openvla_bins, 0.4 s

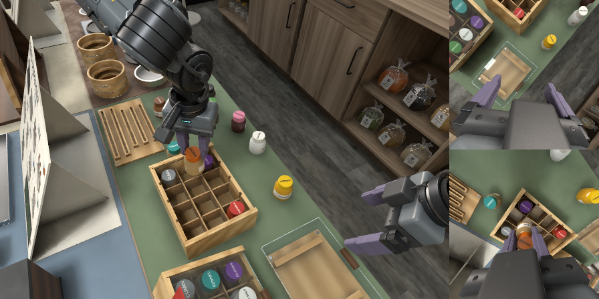R -64 -2 607, -1 63 78, 97 18 -14, 33. L 239 123 484, -37 40 84, 54 -64 54, 94. Base. Camera 1415, 1 -64 -77

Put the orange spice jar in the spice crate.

129 179 86 127 133 134 1 128 128 128 128 128 128 255 128 128 128
